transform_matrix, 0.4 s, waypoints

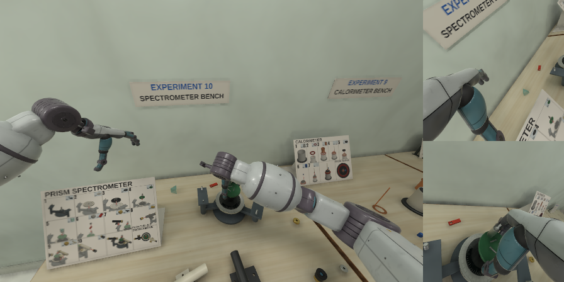R 636 -128 1013, -2 0 -100, 77 -64 -2, 84, tips 22 7 154, 30 111 155, 6 112 154. L 664 358 1207, 1 0 -100, -94 34 -1, 119, tips 22 38 135, 30 -153 136, 5 -155 138. Base. Head -3 29. Camera 142 -5 1558, 87 -5 -48, -6 -100 0
right matrix: 0.638 0.770 -0.019 0.636 0.770 -0.638 0.005 -0.128 -0.008 -0.017 -1.000 1.013; gripper: 0.084; thumb: 0.022 0.007 0.154; index: 0.030 0.111 0.155; middle: 0.006 0.112 0.154
left matrix: -0.344 -0.939 0.007 0.664 -0.939 0.344 0.000 0.358 -0.002 -0.007 -1.000 1.207; gripper: 0.119; thumb: 0.022 0.038 0.135; index: 0.030 -0.153 0.136; middle: 0.005 -0.155 0.138
base: 0.000 0.000 0.000
head: -0.056 0.503

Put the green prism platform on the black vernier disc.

right matrix: 0.644 0.765 -0.018 0.637 0.765 -0.644 0.005 -0.127 -0.008 -0.017 -1.000 1.007; gripper: 0.069; thumb: 0.022 0.027 0.154; index: 0.030 0.099 0.156; middle: 0.006 0.104 0.154
left matrix: -0.344 -0.939 0.007 0.664 -0.939 0.344 0.000 0.358 -0.003 -0.007 -1.000 1.207
base: -0.001 0.000 0.000
